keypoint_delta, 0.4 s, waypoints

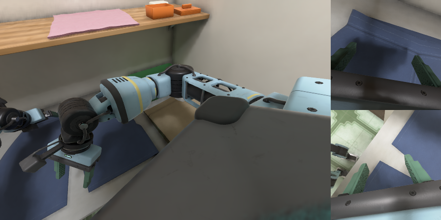R -267 393 70, -31 83 -46, -94 -22 25, 71. L -570 449 311, -34 79 51, 83 0 56, 110. Base. Head -45 50. Camera 1311, 0 77 64, 100 0 0

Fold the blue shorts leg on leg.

R489520461463480478488488508 E500500
